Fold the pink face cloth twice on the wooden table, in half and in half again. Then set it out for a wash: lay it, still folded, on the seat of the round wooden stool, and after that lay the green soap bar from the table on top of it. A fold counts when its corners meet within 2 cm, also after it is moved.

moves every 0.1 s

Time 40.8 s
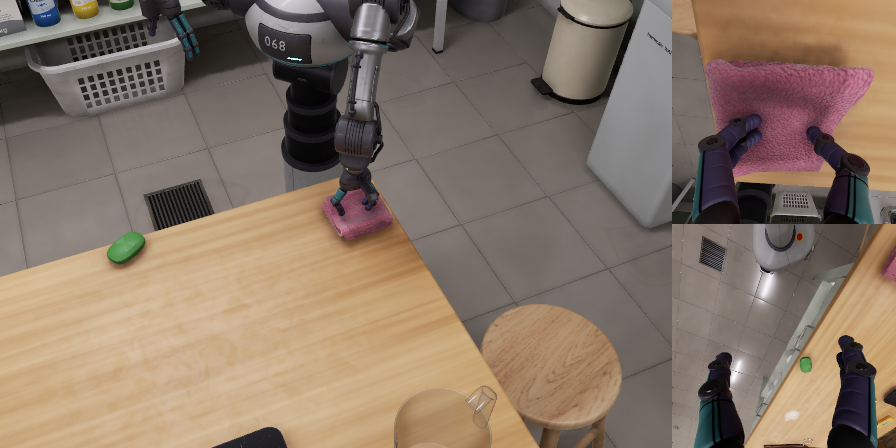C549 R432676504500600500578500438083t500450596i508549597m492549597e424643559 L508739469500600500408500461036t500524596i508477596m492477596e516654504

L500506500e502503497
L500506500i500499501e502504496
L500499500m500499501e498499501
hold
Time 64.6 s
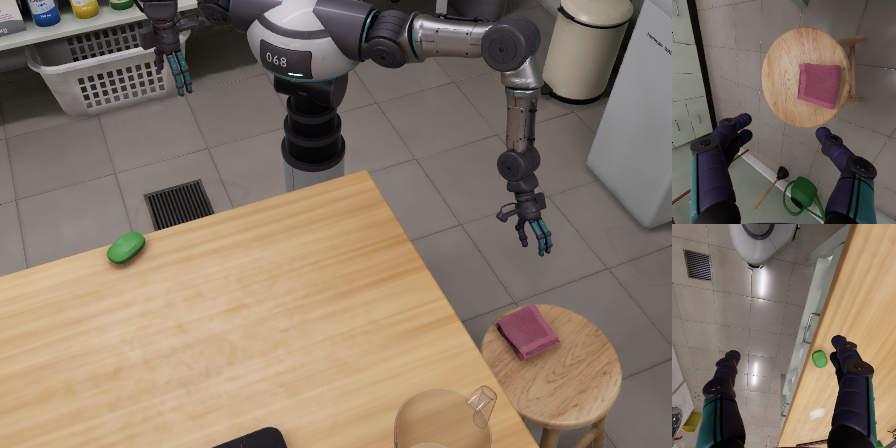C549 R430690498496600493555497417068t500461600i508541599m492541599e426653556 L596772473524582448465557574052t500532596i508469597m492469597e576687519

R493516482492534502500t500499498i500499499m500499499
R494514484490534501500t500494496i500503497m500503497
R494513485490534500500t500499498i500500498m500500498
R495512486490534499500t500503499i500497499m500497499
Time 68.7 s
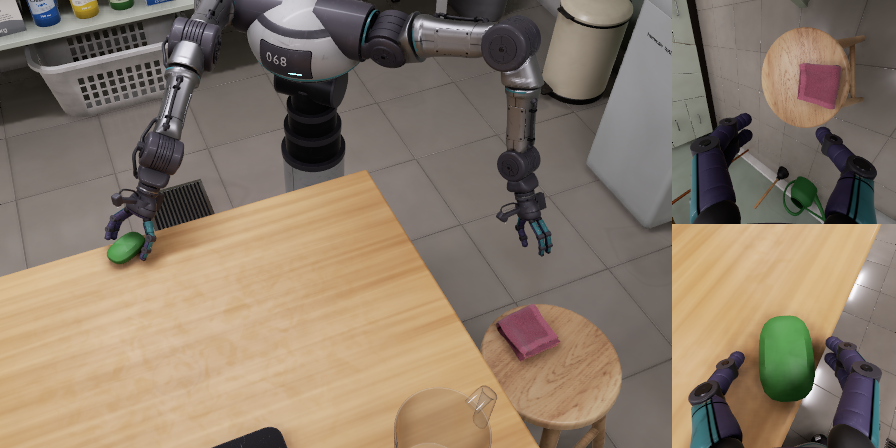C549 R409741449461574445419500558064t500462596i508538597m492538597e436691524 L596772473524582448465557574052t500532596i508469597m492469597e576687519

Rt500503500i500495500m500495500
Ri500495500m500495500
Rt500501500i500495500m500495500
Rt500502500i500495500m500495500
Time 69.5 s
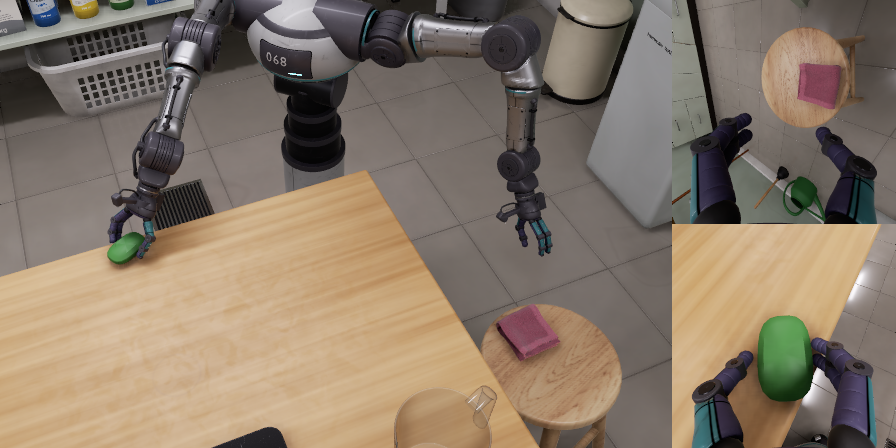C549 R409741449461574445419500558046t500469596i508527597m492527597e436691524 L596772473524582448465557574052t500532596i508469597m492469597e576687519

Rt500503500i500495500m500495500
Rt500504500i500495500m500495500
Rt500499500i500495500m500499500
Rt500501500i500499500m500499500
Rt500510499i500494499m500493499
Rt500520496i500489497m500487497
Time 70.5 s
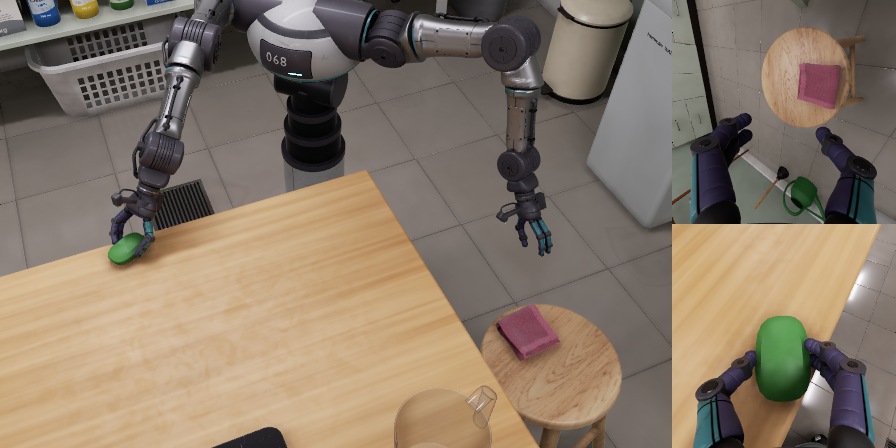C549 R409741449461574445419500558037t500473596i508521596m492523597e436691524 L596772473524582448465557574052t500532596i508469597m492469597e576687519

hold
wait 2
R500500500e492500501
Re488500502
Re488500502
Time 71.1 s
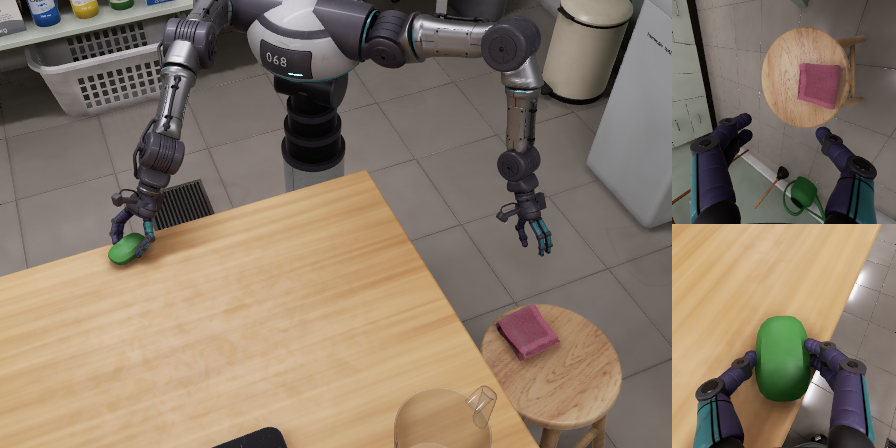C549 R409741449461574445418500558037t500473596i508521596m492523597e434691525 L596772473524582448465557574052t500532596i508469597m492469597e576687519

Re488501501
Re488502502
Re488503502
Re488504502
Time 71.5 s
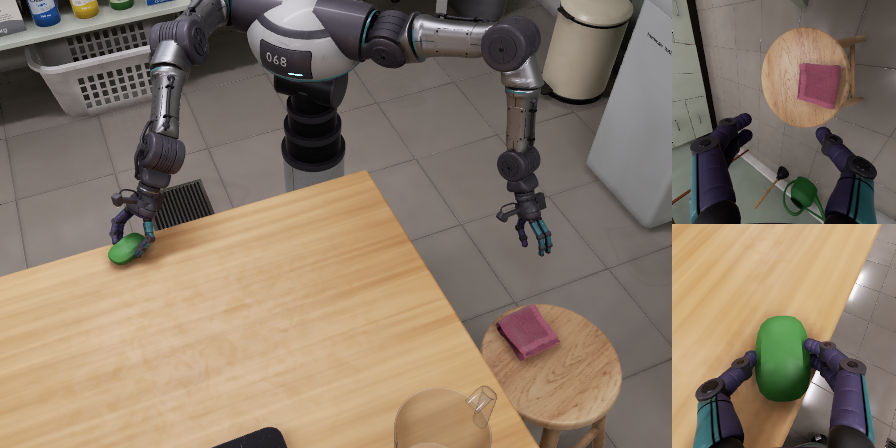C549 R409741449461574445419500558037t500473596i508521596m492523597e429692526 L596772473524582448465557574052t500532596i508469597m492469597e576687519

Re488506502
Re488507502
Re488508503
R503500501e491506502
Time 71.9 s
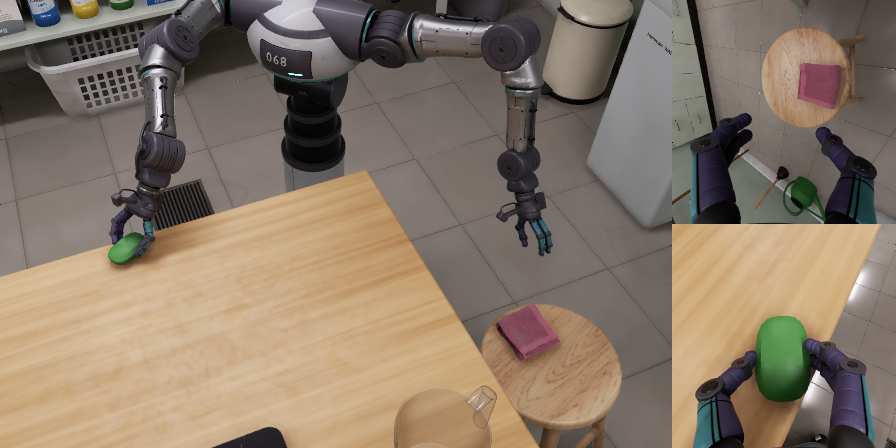C549 R409741449461574445419500558037t500473596i508521596m492523597e423695526 L596772473524582448465557574052t500532596i508469597m492469597e576687519

R514500502e499500501
R525499503
R532499504500501500500
R533500505
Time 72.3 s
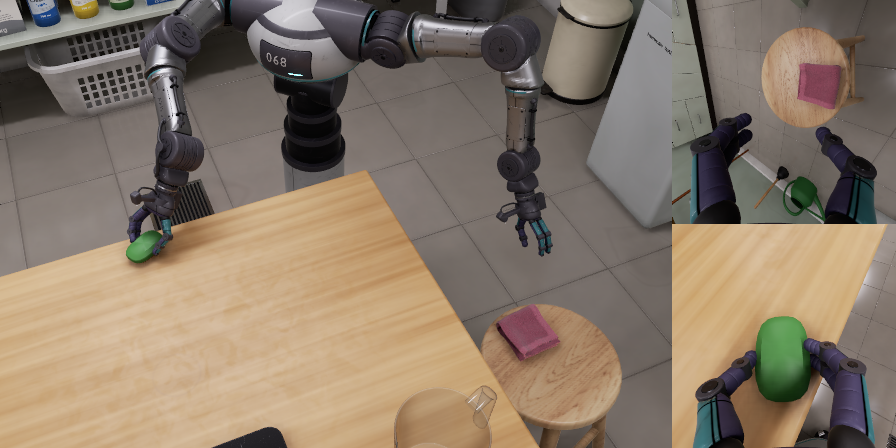C549 R419741451461574446419500559037t500473596i508521596m492523597e425693526 L596772473524582448465557574052t500532596i508469597m492469597e576687519

R532501505500501500500e508502497
R531501504e498519497
R530499504500501499500e496528497
R530499504500502499500e504527497
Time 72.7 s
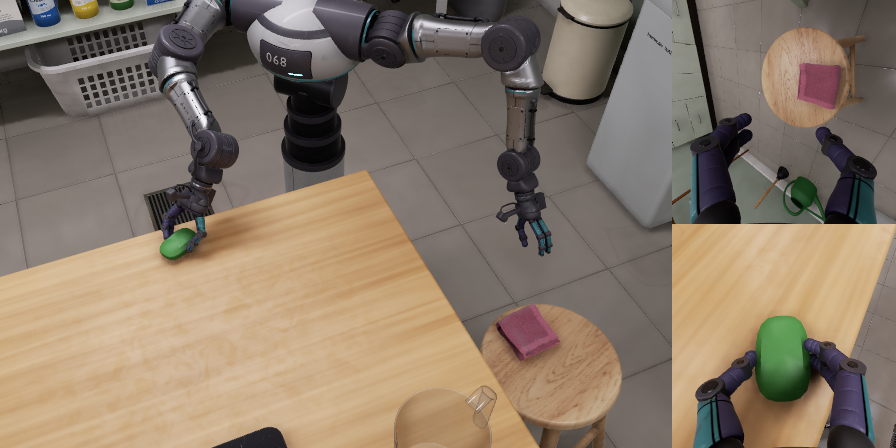C549 R433741452460574446420500560037t500473596i508521596m492523597e427699525 L596772473524582448465557574052t500532596i508469597m492469597e576687519

R529499504500502500500e511520497
R526500504e513514496
R517500503e509509498 Le500500500
hold
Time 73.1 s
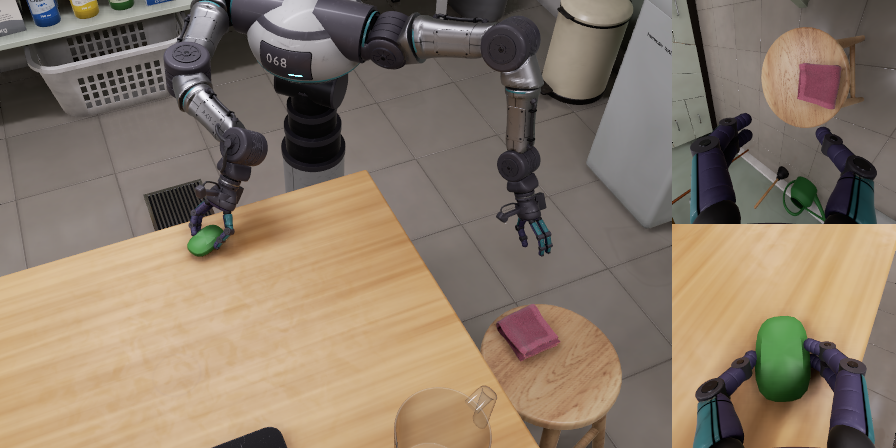C549 R443741454459574447421500561037t500473596i508521596m492523597e431706524 L596772473524582448465557574052t500532596i508469597m492469597e576687519

hold
hold
Rt500519496i500486497m500483496
Rt500508499i500494499m500493499
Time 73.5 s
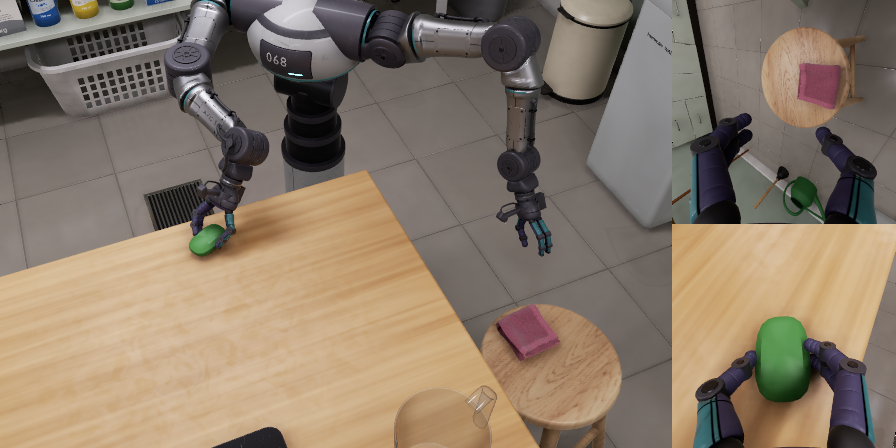C549 R444741454459574447421500561037t500473596i508521596m492523597e431706524 L596772473524582448465557574052t500532596i508469597m492469597e576687518

Rt500499500i500501500m500501500
hold
Ri500501500
Rt500500499i500501500m500501500
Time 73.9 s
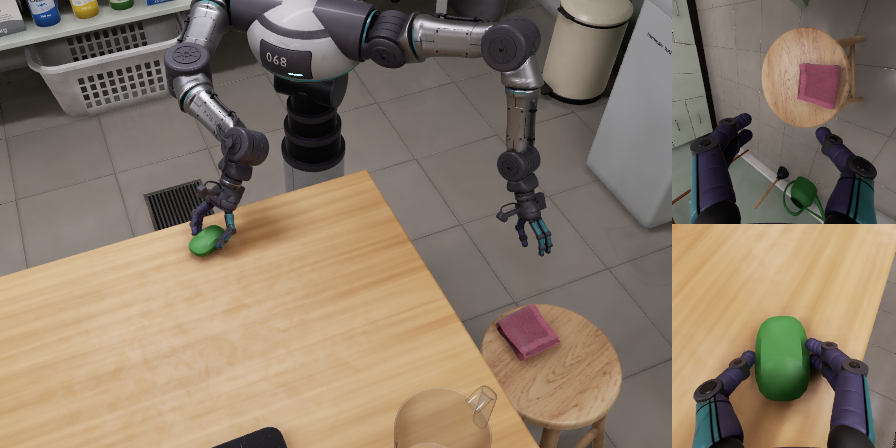C549 R443741454459574447421500561041t500471596i508523596m492525597e431706524 L596772473524582448465557574052t500532596i508469597m492469597e576687518

Rt500498500i500502500m500502500
Rt500494500i500507500m500507500
Rt500492500i500511500m500509499
Rt500491500i500513500m500511499
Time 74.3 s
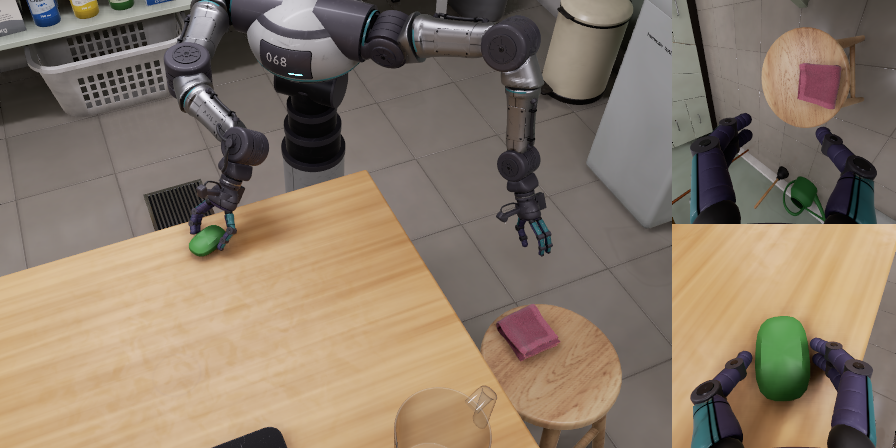C549 R443741454459574447421500561049t500468596i508527597m492529597e431706524 L596772473524582448465557574052t500532596i508469597m492469597e576687518

Rt500494500m500508500
Rt500498500
hold
hold
R500499500
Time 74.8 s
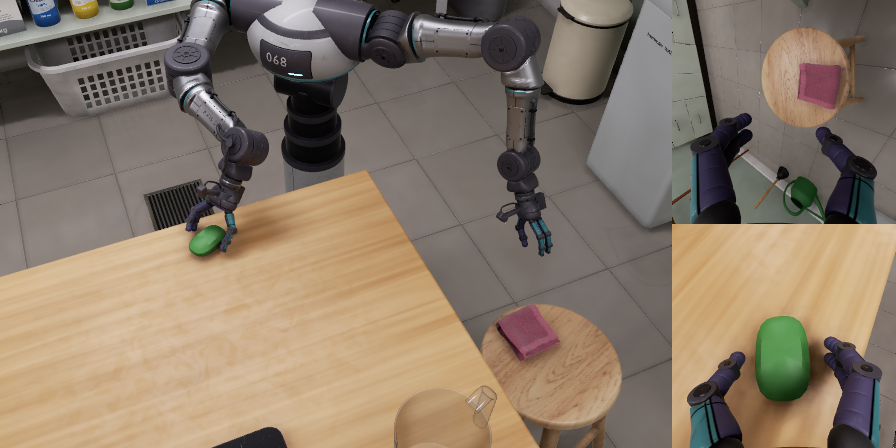C549 R443741454459574447421500561065t500462596i508538597m492538597e431706524 L596772473524582448465557574052t500532596i508469597m492469597e576687518

R501493500
R501484501
R503477505
R506473508
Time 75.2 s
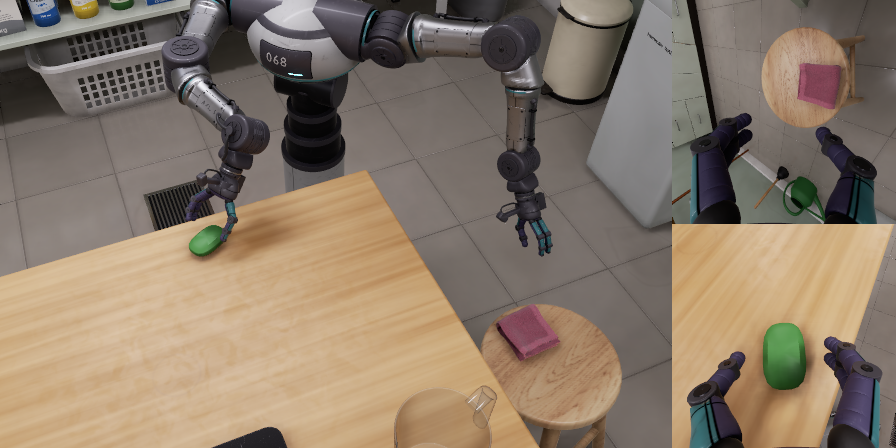C549 R444735455459574447421500561065t500462596i508538597m492538597e431702524 L596772473524582448465557574052t500532596i508469597m492469597e576687518

R506474509
R506479508
R504487505
hold
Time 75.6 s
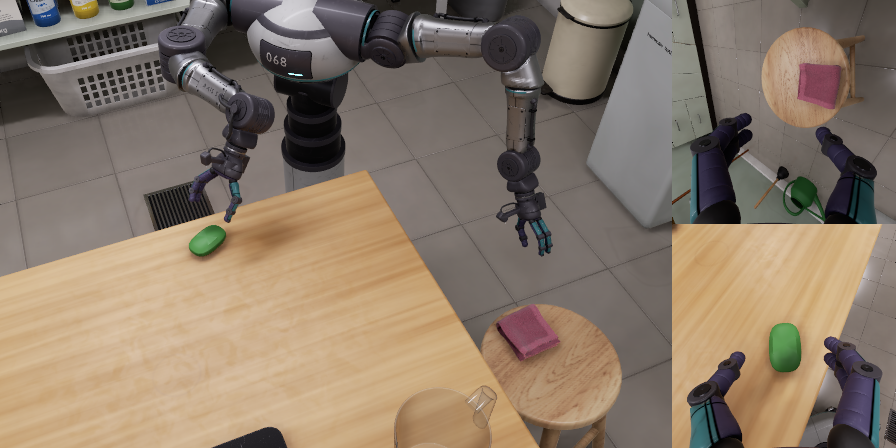C549 R447726458459574447421500561065t500462596i508538597m492538597e430697524 L596772473524582448465557574052t500532596i508469597m492469597e576687518

hold
hold
R494490503500502500500 L492488500500500502500t500501500i500499500m500498500
R487478506500503500500e491492503 L482476499499500503500m500499500e487475496
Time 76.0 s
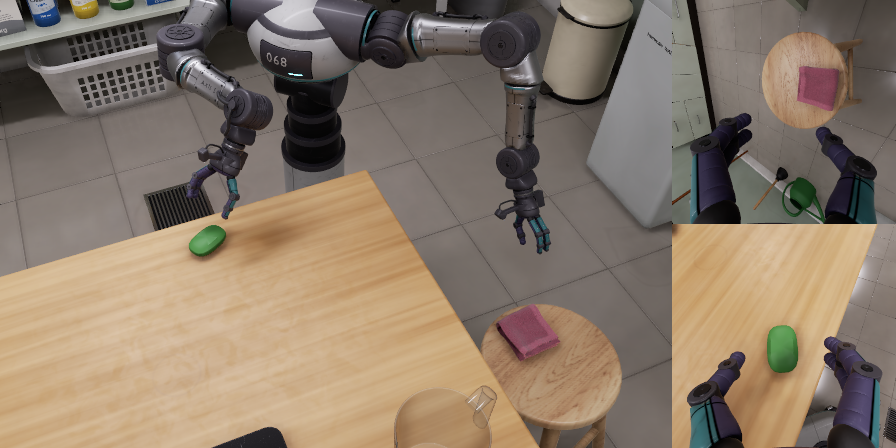C549 R445723459458574448422500562065t500462596i508538597m492538597e429696525 L593768473523582448464557574053t500533596i508468597m492468597e576685519

R479467508500505500500 L474467498499499505500t500503500i500497500m500497500e479465495
R475461510500506500500 L469461497500498507500t500501500i500499500m500499500e475461499
R474457511500506500500 L468458497499498508500t500504500i500496500m500496500e475462507
R475458511500506500500 L468459497499499508500t500501500i500499500m500499500e474465510
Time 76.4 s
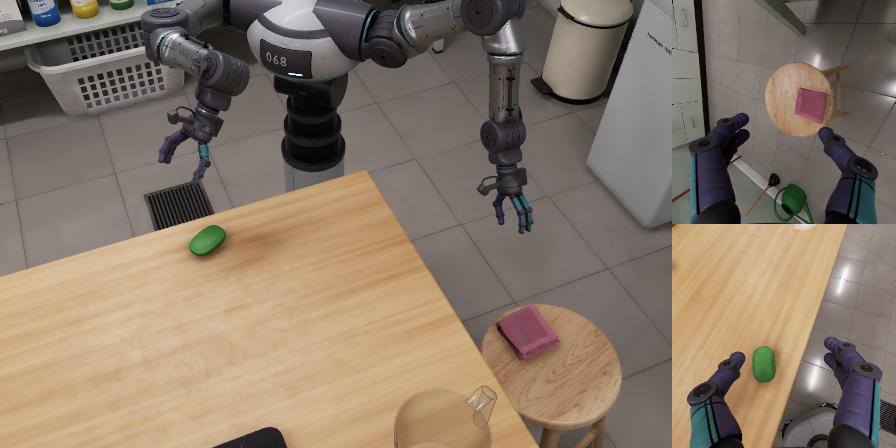C549 R434706463454574451427500569065t500462596i508538597m492538597e424688528 L580752472515584448457554573059t500535596i508466597m492466597e566668519

R479466509500505500500 L473467498499499507500t500504500i500496500m500496500e476472508
R484474507500504500500 L479475499500498506500i500496500m500496500e479479506
R487478506500504500500 L482478498500498506500t500503500e480483505
R487479505500504500500 L481478498499499506500t500501500i500499500m500499500e479484506
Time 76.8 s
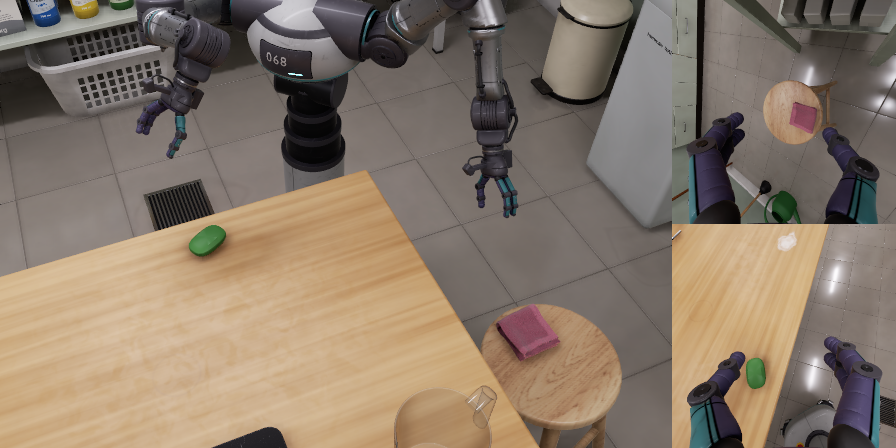C549 R427694466451574454432500573065t500462596i508538597m492538597e422682531 L570740471509585447451550572065t500538596i508462597m492462597e555658522

R489482504 L477477498499498506500t500502500i500498500m500498500e474484505
R491485504500502500500 L473476497499498507500m500499500e461484499
R493489503 L467477497500498509500i500499500e447486493
R497495501 L458479497500498511500e439491492
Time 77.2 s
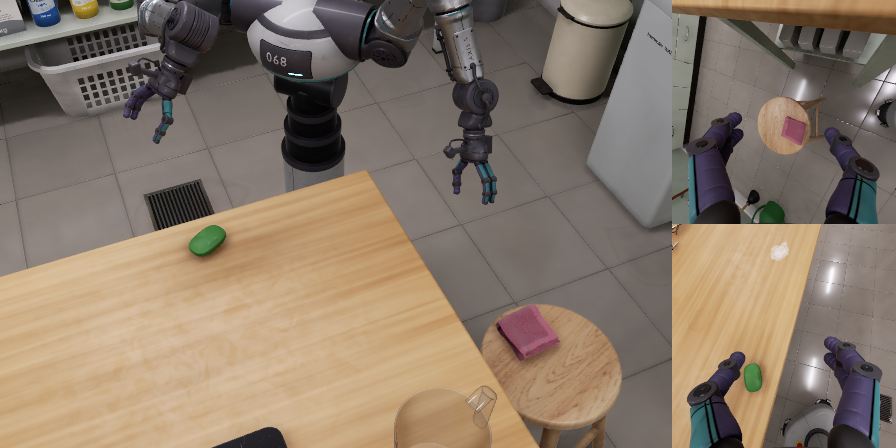C549 R424689467450575456434500575065t500462596i508538597m492538597e422679532 L557730470500585447444544570068t500540596i508461597m492461597e538651521

R499498501 L452482496500497512500e439497495
L449488496500497513500e444503499
R500500500 L448494496500498513500e457505504
L448497495500498512500e470503508
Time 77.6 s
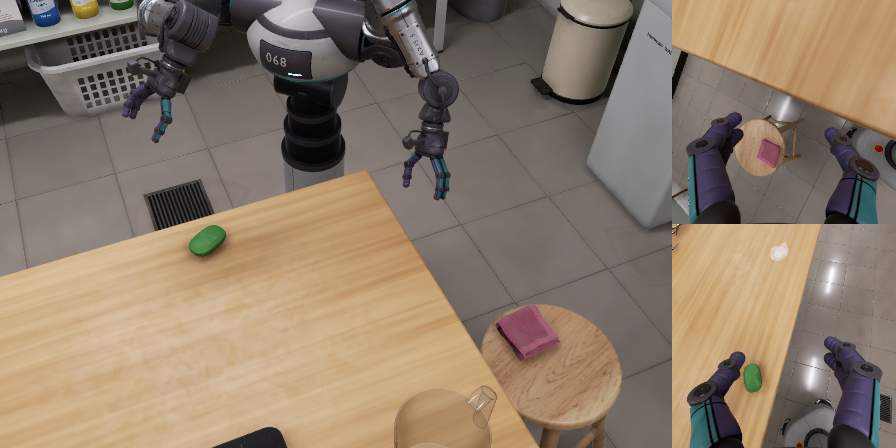C549 R424688467450575456434500575065t500462596i508538597m492538597e422679532 L534726468487584447434532568068t500540596i508461597m492461597e515652521

L448499495500497512500e480500510
L447499495500497512500e485500510
L447499495500498511500e485501509
L448500496501498511500e493500506
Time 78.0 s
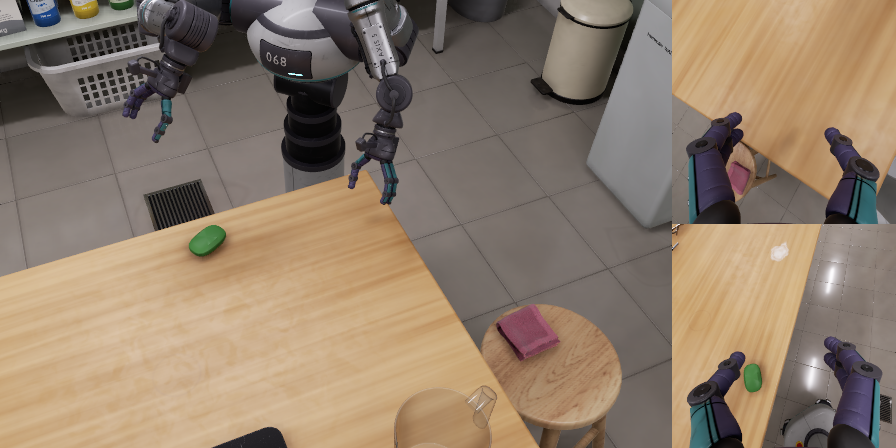C549 R424688468450574456434500575065t500462596i508538597m492538597e422679532 L511725466475581447427520566068t500540596i508461597m492461597e506652525

L448500496501498511500e504497503
L448500495501499510500e510497498
L447500495501499509500e510500493
L447500496501499508500e507503489
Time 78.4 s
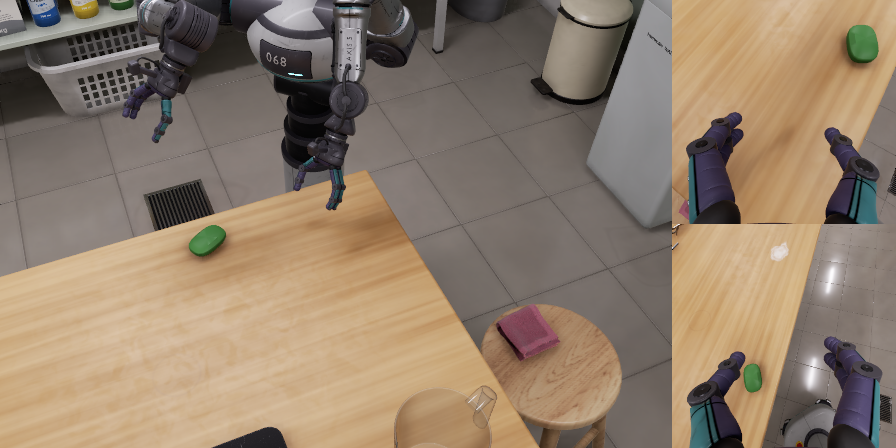C549 R424689467450574456434500575065t500462596i508538597m492538597e422679532 L487726464464577448424508564068t500540596i508461597m492461597e509652525

L447500496501499508500e502506486
L447500495500499507500e495509485
L447500496500499505500
L448501496501500503500
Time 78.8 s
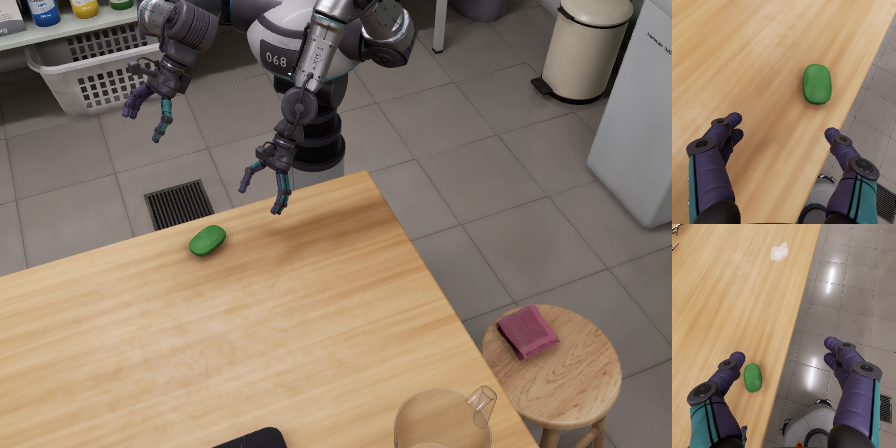C549 R424688467450574456434500575065t500462596i508538597m492538597e422679532 L464726462459575448422501563068t500540596i508461597m492461597e507655519

L452501496
L463501497500500501500
L476501499
L489500500
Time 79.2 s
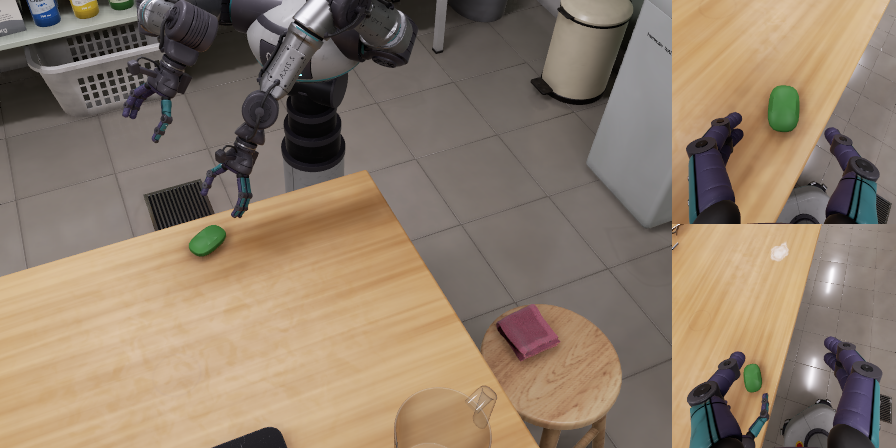C549 R424688467450574456434500575065t500462596i508538597m492538597e422679532 L450726461458574448422500563068t500540596i508461597m492461597e501661514

hold
hold
L496508495
L491516489
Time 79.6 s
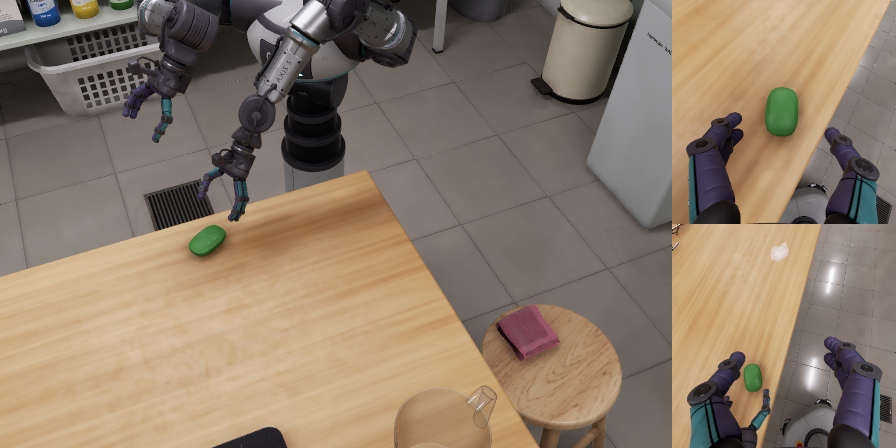C549 R424688468450574456434500575065t500462596i508538597m492538597e422679532 L448728460458574448422500563068t500540596i508461597m492461597e500663513

L487520487
L487521487
L491518490
L495515494
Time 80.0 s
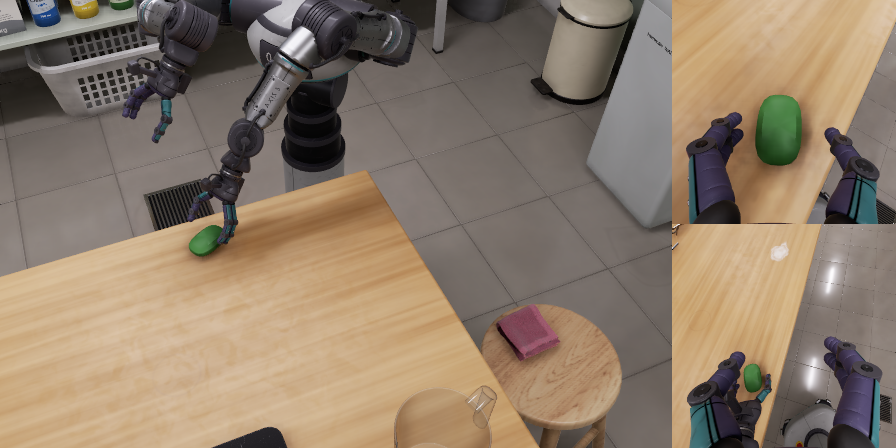C549 R424688467450575456434500575065t500462596i508538597m492538597e422679532 L444737455458574448422500563068t500540596i508461597m492461597e495672508

L496513496
L497512498
L499507499
hold
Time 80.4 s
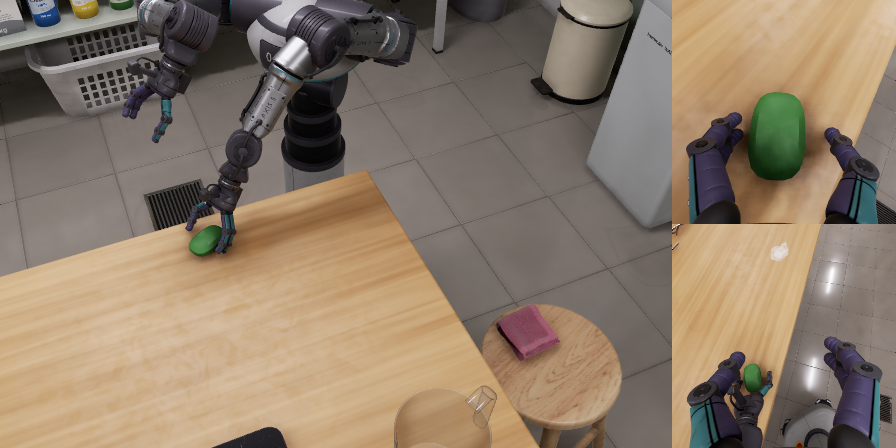C549 R424688468450574456434500575065t500462596i508538597m492538597e422679532 L443741454458574448422500563068t500540596i508461597m492461597e492676507

hold
L500500500t500498500i500501500m500502500
Lt500494500i500505500m500505500
Lt500495500
Li500505500m500505500
Li500505500m500506500
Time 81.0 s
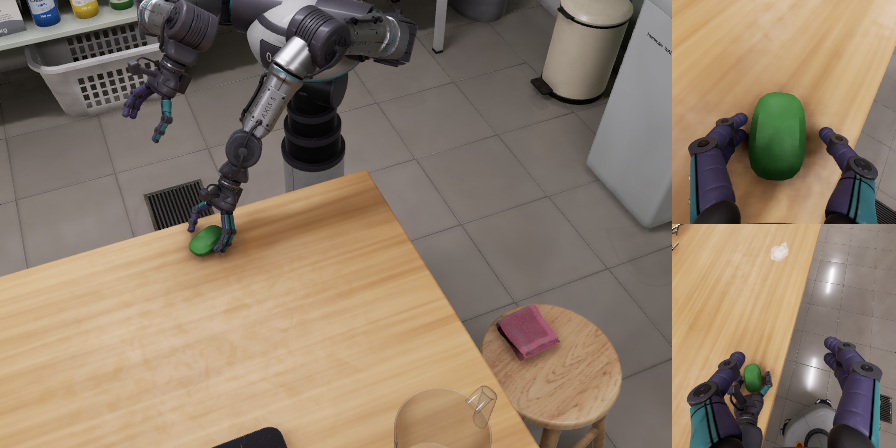C549 R424688467450574456434500575065t500462596i508538597m492538597e422679532 L443741454458574448422500563058t500535596i508467597m492465596e492676507

Lt500499500i500505500m500506500
Lt500498500i500505500m500506500
Lt500497500i500505500m500506500
Lt500497500i500505500m500506500
Lt500497500i500505500m500506501
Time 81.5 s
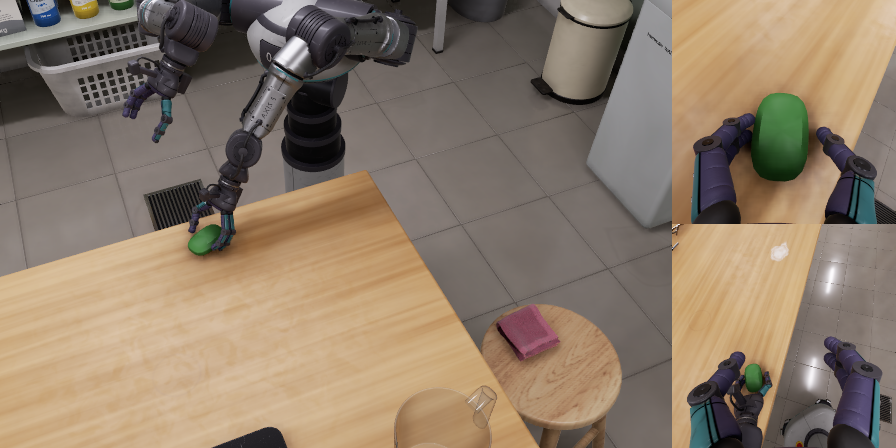C549 R424688467450574456434500575065t500462596i508538597m492538597e422679532 L443741454458574448422500563051t500533596i508472597m492470596e492676507

Lt500497500i500505500m500506501
Lt500497500i500505500
Lt500497500i500505500m500505500
Lt500496500i500505500
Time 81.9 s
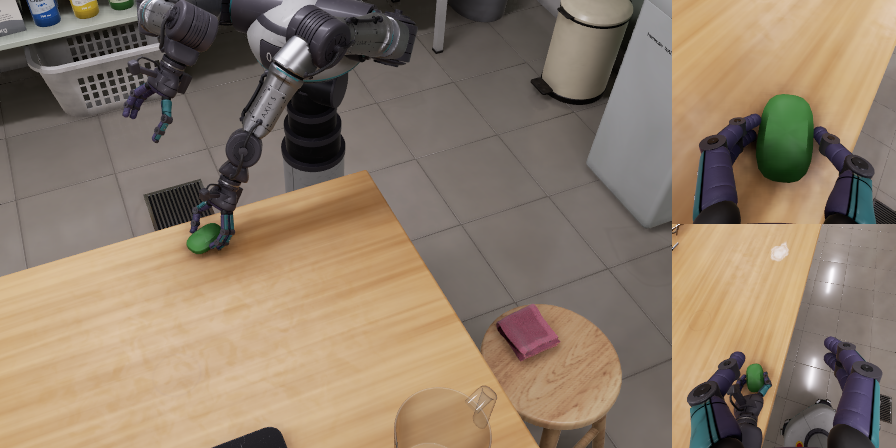C549 R424688467450574456434500575065t500462596i508538597m492538597e422679532 L443741454458574448422500563044t500530596i508476597m492472597e492676507

Lt500501500i500501500m500505500
Lm500505500
Lm500505500
Lm500505500
Lm500505500
Lm500505500
Lm500505500
Lm500505500
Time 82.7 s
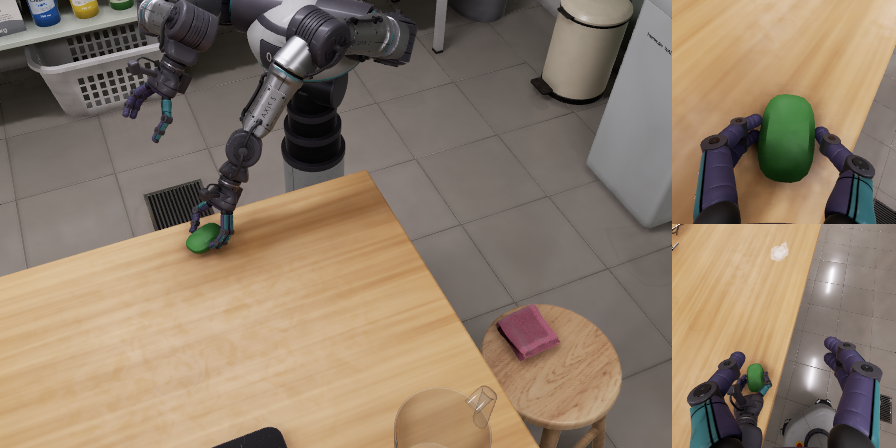C549 R424688468450574456434500575065t500462596i508538597m492538597e422679532 L443741454458574448422500563043t500531596i508477597m492477597e492675507

Lm500505500
hold
Lm500505500
Lm500506500
hold
Lt500499500m500501499
Lt500490499i500507499m500507498
Lt500482497i500513497m500513497
Lt500477494i500517495m500519495
Lt500478495
Lt500478494i500517495m500520494
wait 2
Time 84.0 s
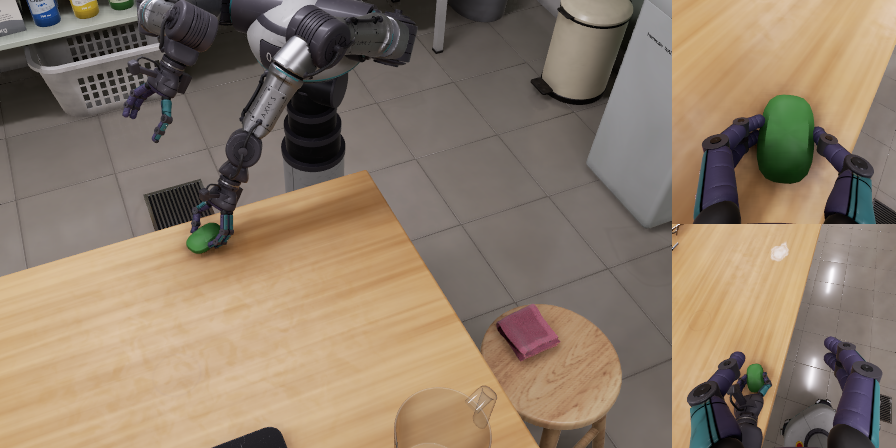C549 R424688468450574456434500575065t500462596i508538597m492538597e422679532 L443741454458574448422500563038t500528596i508479596m492478597e492676507

L511492501
L523482501
L535474501500499500500t500485498i500512498m500514497
L543471502501498500500t500483497i500513497m500515497
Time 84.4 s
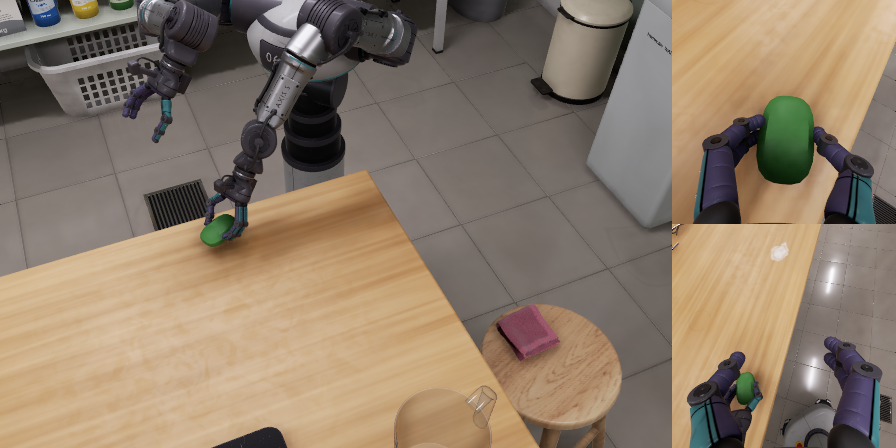C549 R424688467450574456434500575065t500462596i508538597m492538597e422679532 L452734454458574448422500563038t500528596i508480596m492478597e499668509

L548475503502496500500t500481496i500514496m500517496
L550481503502495499500t500478495i500516496m500518495
L552488503503493499500t500477494i500516495m500519494e540483505
L553493503504491499500
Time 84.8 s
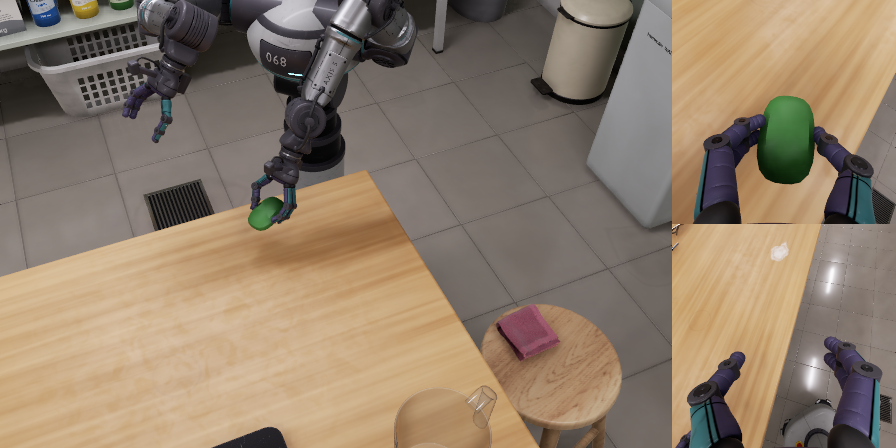C549 R423688468450575456434500575065t500462596i508538597m492538597e422679532 L474726455463576447417498556038t500528596i508480597m492478597e516657511

L554497503504489498500
L554499503504488498500
L554499503504487499500
L554499503504487499500
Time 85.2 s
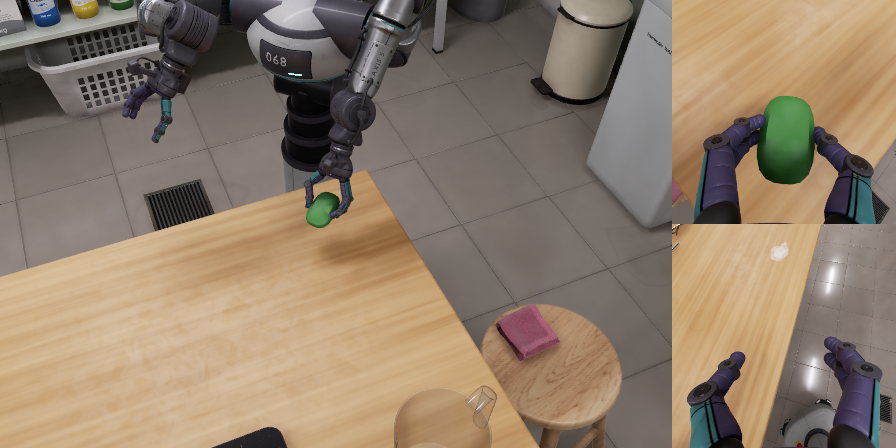C549 R424688467450575456434500575065t500462596i508538597m492538597e422679532 L498725456473580447409497541038t500528596i508480597m492478597e530654515

L554499503503486498500e531498510
L553499504503485498500
L553499504503484498500
L554500503502484498500
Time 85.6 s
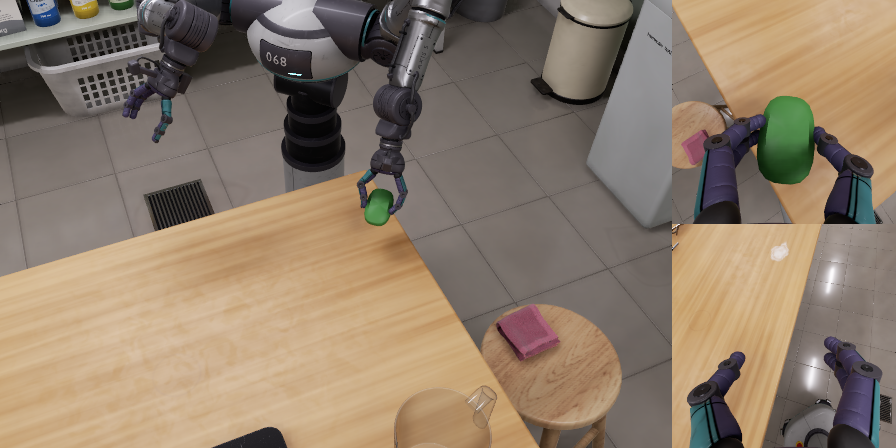C549 R424688467450574456434500575065t500462596i508538597m492538597e422679532 L521725458487583446402498519038t500528596i508480597m492478597e543653520

L553501503502483498500e509498510
L553501503501483498500e499497507
L553504503500483498500e497499502
L552510503499483498500t500481496i500513497m500516496e499502495
